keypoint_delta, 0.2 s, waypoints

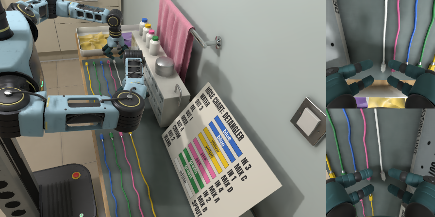R -57 743 792, 0 100 0, 95 0 31, 26, tips 18 -21 109, 19 21 109, -19 22 109, -19 -21 109. L -170 749 1128, 1 100 1, -95 1 -32, 25, tips 19 21 110, 19 -21 109, -19 -21 109, -19 21 109. Base. Camera 1590, 7 69 72, 99 -10 0

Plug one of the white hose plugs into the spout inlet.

R501504499495499498503499502t500500500i500500500m500499500r500500500 L498503501506500500497500497t500501500i500500500m500500500r500500500 B500500500
